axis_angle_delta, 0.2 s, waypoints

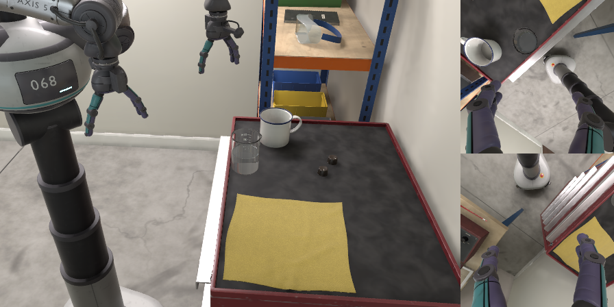R 324 33 1229, 0 0 -100, 0 100 0, 83, tips 0 -50 96, 8 49 97, -8 49 97. L 245 321 1228, 1 0 -100, -3 -100 0, 80, tips 0 46 96, 8 -45 97, -8 -45 97. Camera 891 -208 1573, -62 54 -57, 65 76 1

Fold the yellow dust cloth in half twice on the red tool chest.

right position: 0.0 0.0 0.0
left position: 3.1 -1.7 -0.8; rotation: -0.04 -0.28 -0.96 6.3; gripper: 6.2; thumb: 0.0 -1.0 0.0; index: 0.0 1.0 0.0; middle: 0.0 1.0 0.0
